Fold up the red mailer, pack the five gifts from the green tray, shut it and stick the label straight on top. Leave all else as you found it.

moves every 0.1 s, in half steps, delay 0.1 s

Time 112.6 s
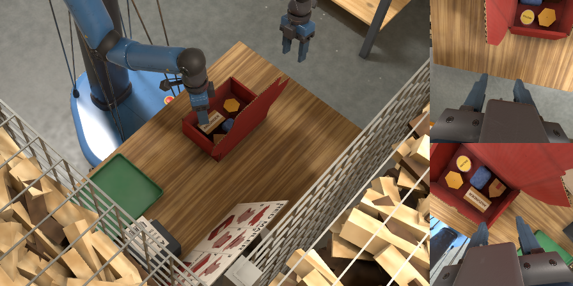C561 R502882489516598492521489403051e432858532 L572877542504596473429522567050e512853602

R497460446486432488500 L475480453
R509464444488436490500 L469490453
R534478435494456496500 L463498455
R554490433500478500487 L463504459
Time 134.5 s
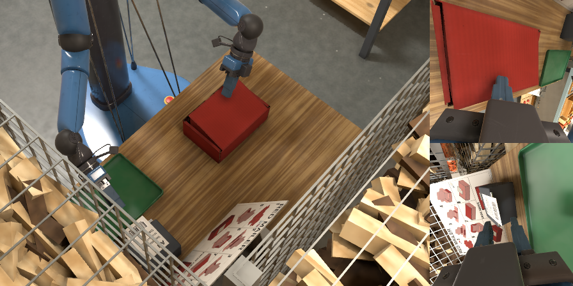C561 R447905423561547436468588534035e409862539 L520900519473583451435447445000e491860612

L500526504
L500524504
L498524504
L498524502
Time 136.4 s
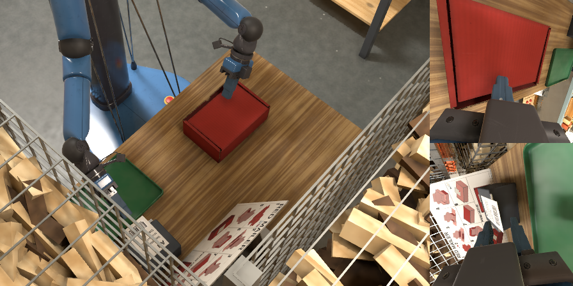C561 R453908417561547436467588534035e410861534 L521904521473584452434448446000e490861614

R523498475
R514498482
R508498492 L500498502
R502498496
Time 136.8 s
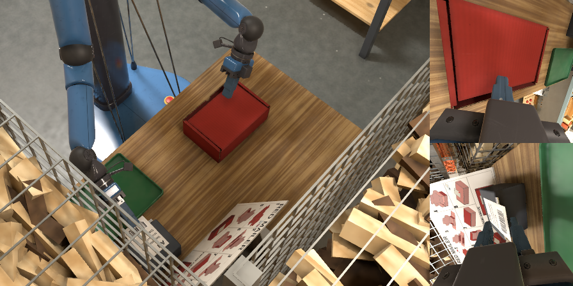C561 R458907412561547436467588534035e411860527 L521903521473584452434448446000e490861613

hold
R500500500500500500465
hold
hold
hold
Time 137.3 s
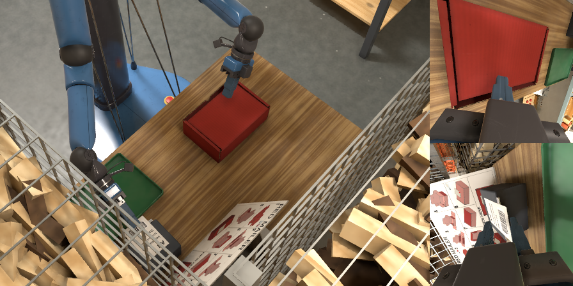C561 R458907412561547436467588534026e412860526 L521903521473584452434448446000e490861613

hold
hold
R496504504 L506498500500500502500
R494486508502500502500 L536490501502500506500
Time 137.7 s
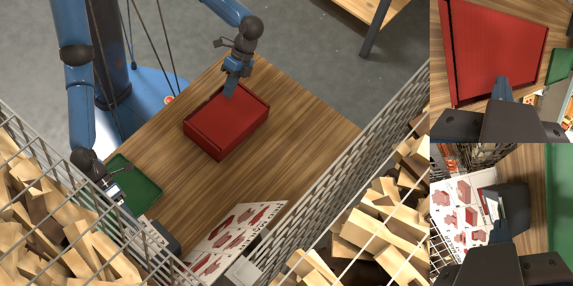C561 R458907412561546436467589533000e412860526 L521903521473584452434448446000e490860613

R492462512504500504500 L570480504502500510500
R488438510506500506500 L584482510504500512500
R486428512508500506500 L586488514504502512500
R484426514510500508500 L588488512504502510500
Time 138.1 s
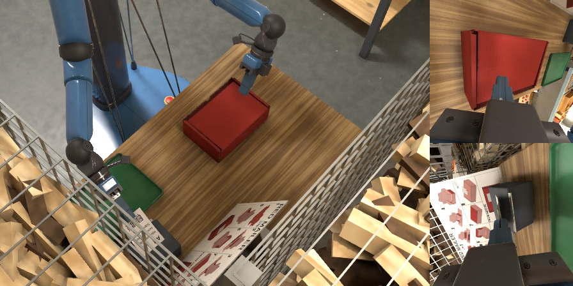C561 R456897414560551438464586536000e411860529 L536900523467582454438444445000e499858608

R484432514510500508500 L582486508504500510500
R490458508 L548490503
R496486502 L514496500
hold
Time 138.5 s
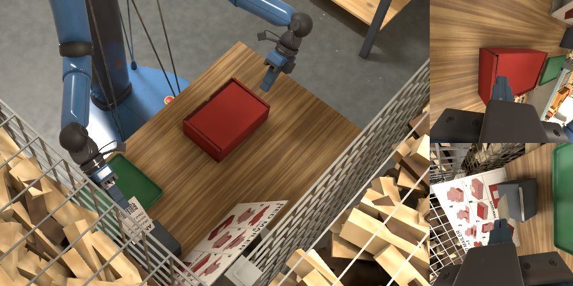C561 R453886416557556440461583540000e411861531 L550898524461581455442441444000e511853602

hold
hold
hold
L500500502
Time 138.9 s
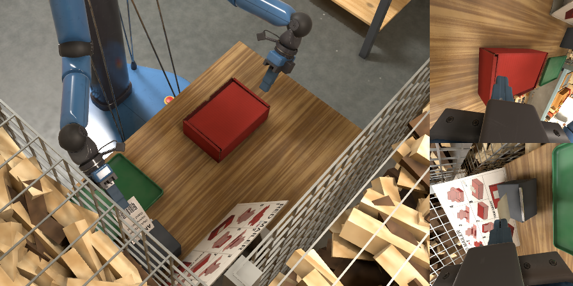C561 R453886416557556440461583540000e411861530 L550898524462581455441441444000e511853601

hold
hold
hold
R527498535
R554496567500498500500
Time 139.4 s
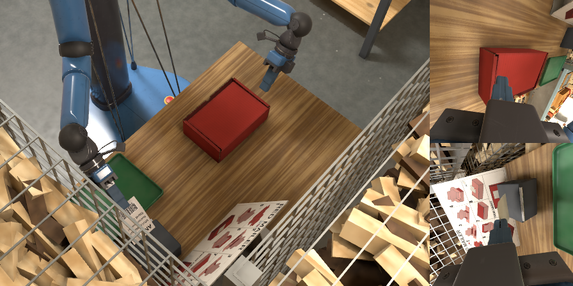C561 R453886416557556440461583540000e411861530 L550898525462581455441441444000e511853602

R564496584
R566494584
R566494584500498500500
R562494584
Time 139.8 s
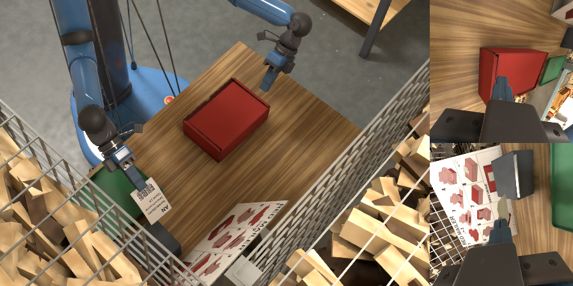C561 R466885433557556441460583540000e409862544 L550898525462581455441441444000e511853602

R560496588
R560500592500498500500
R560500590
R560498586502498500500
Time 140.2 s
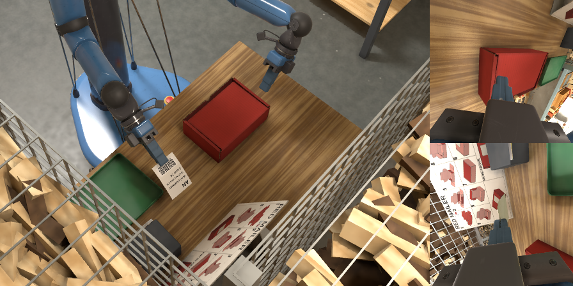C561 R479884452558557441460582540000e403861555 L550898525462581455441441444000e511853602

R560498584502496500500
R558498584
R558498584
R558500586
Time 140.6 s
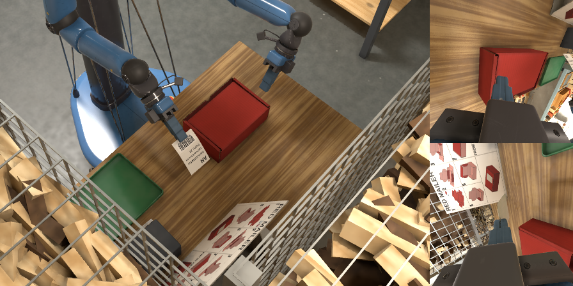C561 R492884472558557442459582540000e396861556 L550898525462581455441441444000e511853602

R560500586
R562500586502496500500
R562500586
R564500584
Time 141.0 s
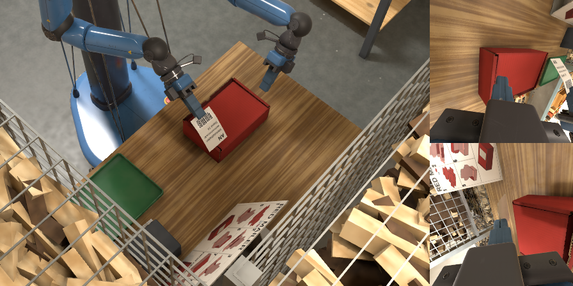C561 R505884491559557443458582539000e395861551 L550898525462581455441441444000e511853602

R564500584
R560506580500498500500
R543524545
R520542507498498496500
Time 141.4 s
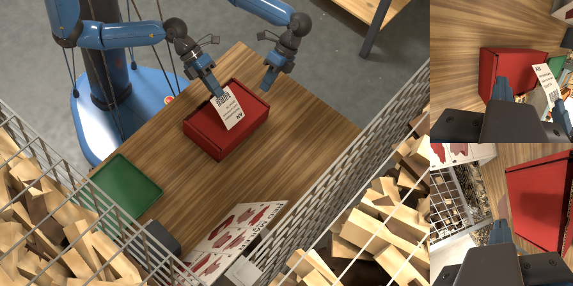C561 R518884509559557443458582539000e404862546 L550898525462581455441441444000e511853602

R496552500494498492500
R478556511490498490500
R476552515490500490500
R482546514492500492500
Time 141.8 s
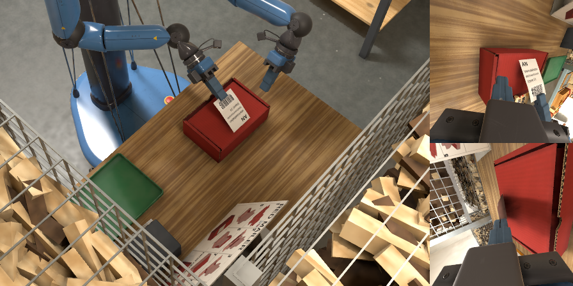C561 R519895512563552441462586535000e402862546 L550898525462581455441441444000e511853602

R490540510
R496534506
R500518502
hold
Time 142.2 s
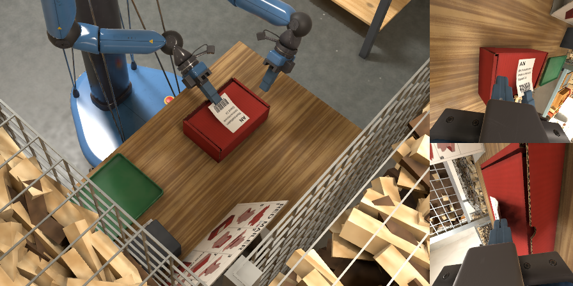C561 R516904514564547440465588532000e400861546 L550898525462581455441441444000e511853602

R500500500
hold
L496500496
R500498500 L481506473
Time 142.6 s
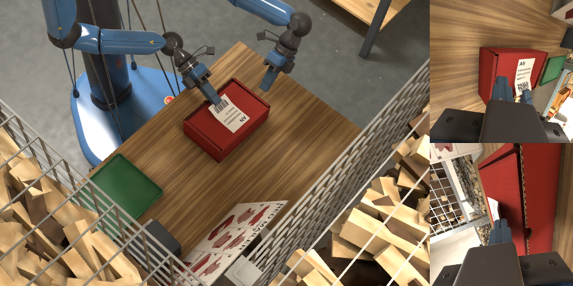C561 R516905514564547440465588532000e400862546 L550898525462581455441441444000e511853602

L463510451
L456510441
L454508439500498500500
L454508441
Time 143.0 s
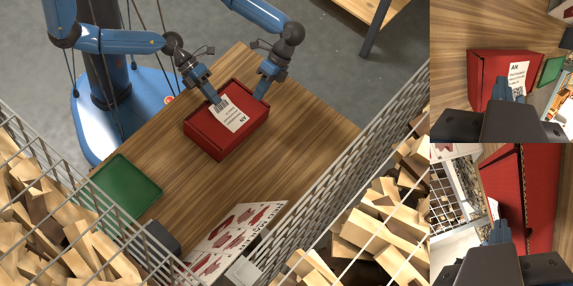C561 R516905514564547440465588532000e400862546 L543900516462581456441441444000e510852598

L453510445
L451518449
L455528455
L473532473
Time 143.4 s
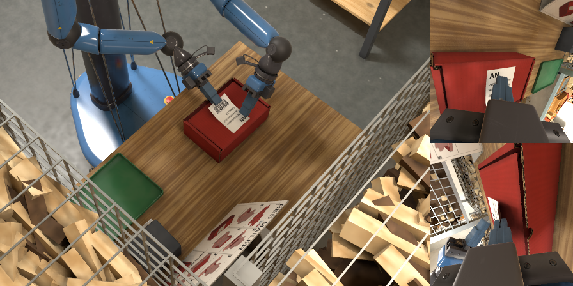C561 R516905514564547440465588532000e400862546 L533902503462581455442441444000e507851592

R500500500500500500514 L492528490
R500500500500500500509 L500518498
hold
hold
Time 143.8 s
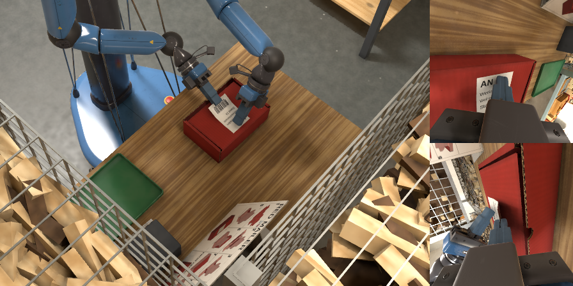C561 R516904514564547440465588532000e400861546 L529907499462581455442441444000e507850590

R500500500
R494496506
R486490514
R484486518
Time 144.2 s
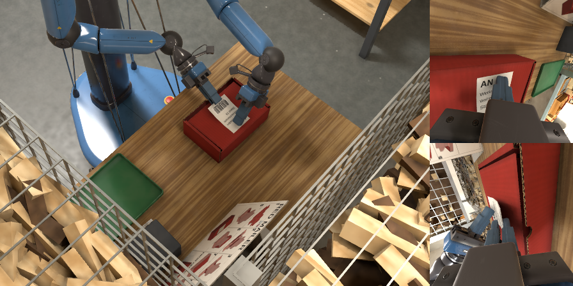C561 R515904515564547440465588532009e399861545 L530907499462581455442441444000e507850590

R480486511502500502525 L500508502
R462472485508502508500 L498496502
R443458459516502516540 L492486506
R435456442518500518540 L473488525
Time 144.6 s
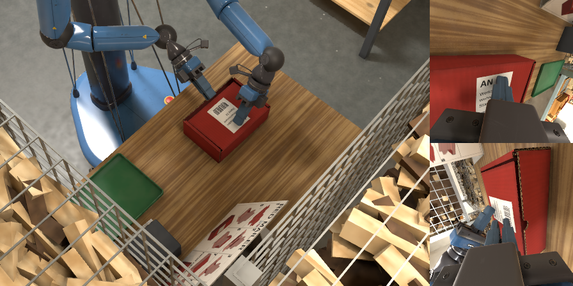C561 R509900516563551441463586534013e393861545 L530907499462581455442441444000e507850590

R434460434516500516540 L459498543
R436466430514502514533 L467514535
R438470426514502514538 L486522512
R440474424514500514500 L498518498
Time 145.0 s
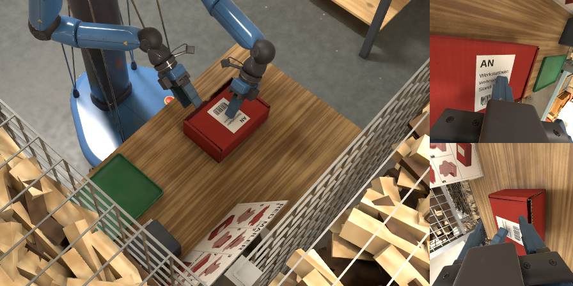C561 R495891502555565448452576545070e385859552 L523907505462581455442442443000e501855597

R446478429512500514500 L500516496
R469488455508500510500
R492498482 L498512500
L496498502
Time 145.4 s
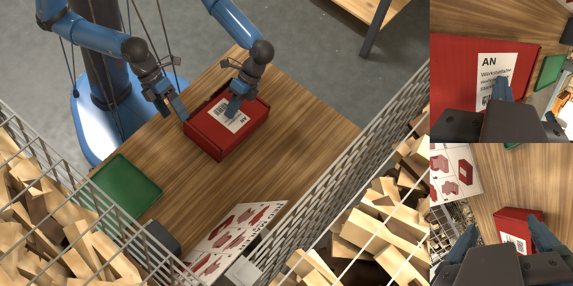C561 R484886488549574454446567551094e390859558 L523908505462580454442441444000e501855597

L490484508
L469482527
R498498502 L455492547
L467510535
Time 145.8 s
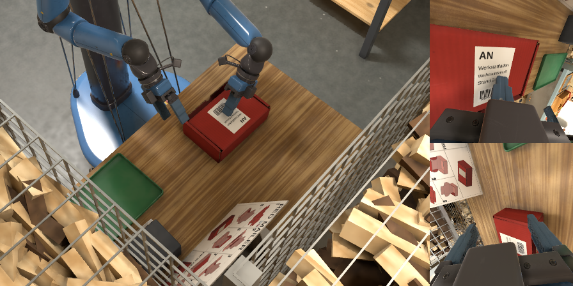C561 R484886487548575454445566551094e391859558 L520905507462581455442442443000e498857601

L488522512
L500520498
L502512496
hold
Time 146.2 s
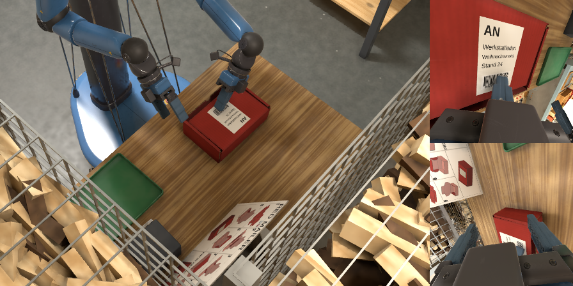C561 R484886488548574454445567551094e391859558 L515908512462581455442441444000e495858605

L502508500
L502488498
L504468500500500500524
L516460514500500500500
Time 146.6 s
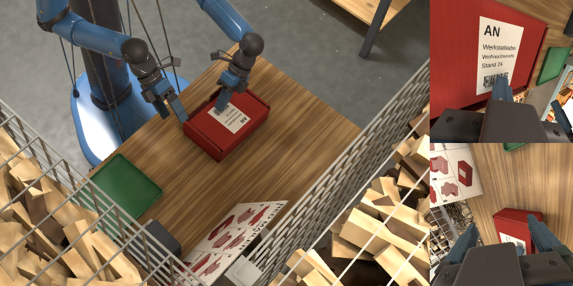C561 R484886488548575454445567551094e391859558 L515907512462581455442441444000e495858605

L529466531500500500540
L535468537500500500540
L535466537500500500540
L533466535500500500536
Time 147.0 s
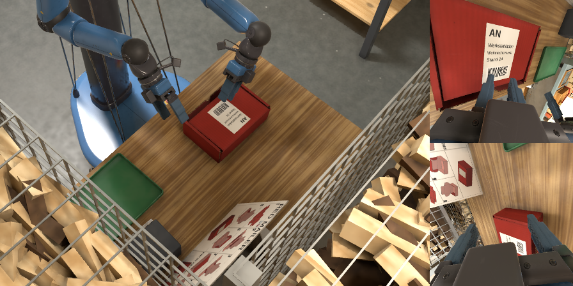C561 R484886488548575454445567551094e391859558 L521899517462581455442441444035e495859607

L533468535500500500540
L535470535502500500530
L535472533
L522482519
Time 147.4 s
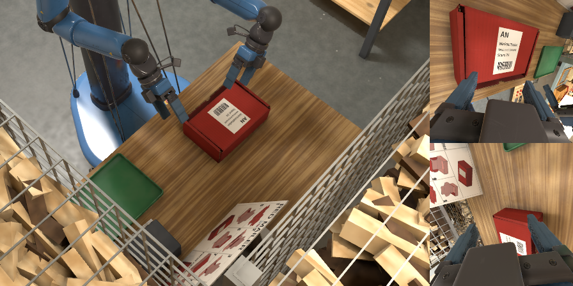C561 R484886488548575454445567551094e391859558 L528892525462581455442441443092e497859609

L506494506
hold
hold
hold
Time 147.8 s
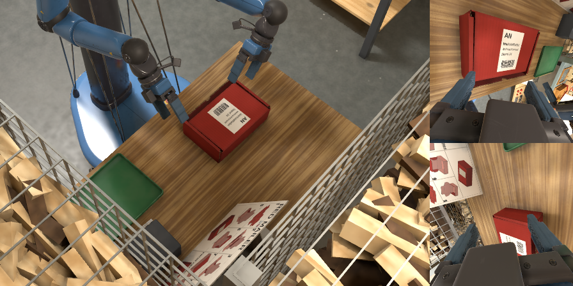C561 R484886488548575454445567551094e391859558 L531889528462581455442441443094e498859609

hold
hold
R498500500
hold
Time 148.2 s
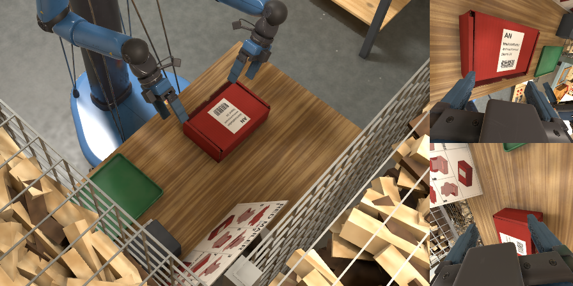C561 R484886488548575454445567551094e391859558 L531889528462581455442441443094e498859609

hold
hold
hold
hold
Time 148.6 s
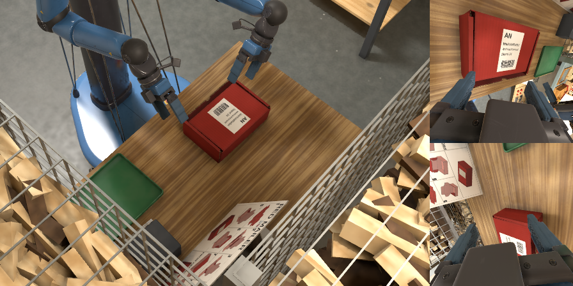C561 R484886488548575454445567551094e390859558 L531889528462581455442441443094e498859609

done
